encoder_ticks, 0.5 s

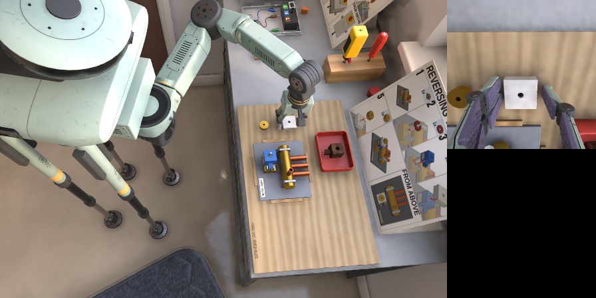R joints -78 103 77 114 73 97 37, 631 138 32, 0 0 -100, 97 24 0, 58. Torso joints 560. Base. Camera 510 -438 1053, -7 39 -92, 98 17 0
1160,3216,2919,3348,2877,3149,2473,58,560,0,0,2048

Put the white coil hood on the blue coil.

1160,3216,2918,3348,2877,3149,2473,39,560,0,0,2048
